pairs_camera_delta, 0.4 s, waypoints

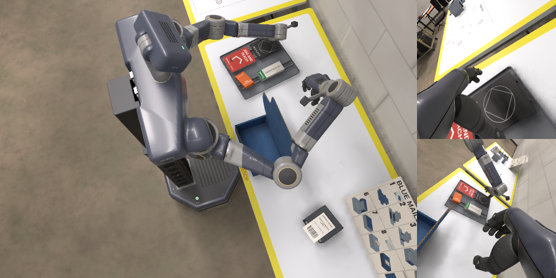R 381 -164 1226, 11 35 93, -29 -88 37, 49, tips 15 14 124, 21 77 125, 4 78 126, -12 79 122, -30 92 108. L 314 -512 1723, 12 36 92, 44 82 -38, 96, tips 16 14 122, 23 -125 114, 4 -118 123, -14 -125 114, -35 -118 91. Base. Camera 2353, -10 -33 -94

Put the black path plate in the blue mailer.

R: position x=+0 y=+0 z=+0 grip=+1 thumb thumb_x=+0 thumb_y=+0 thumb_z=+0 index index_x=+0 index_y=+0 index_z=+0 middle middle_x=+0 middle_y=+0 middle_z=+0 little little_x=-1 little_y=+3 little_z=-1 | L: position x=+5 y=+9 z=+38 rotation rx=+0.6 ry=+1.3 rz=+3.9 thumb thumb_x=+0 thumb_y=-1 thumb_z=+1 index index_x=+0 index_y=+0 index_z=+0 middle middle_x=+0 middle_y=+0 middle_z=+0 ring ring_x=+0 ring_y=+0 ring_z=+0 little little_x=+0 little_y=-1 little_z=-1 | base forward=+0 left=+0 turn_left=+0.0
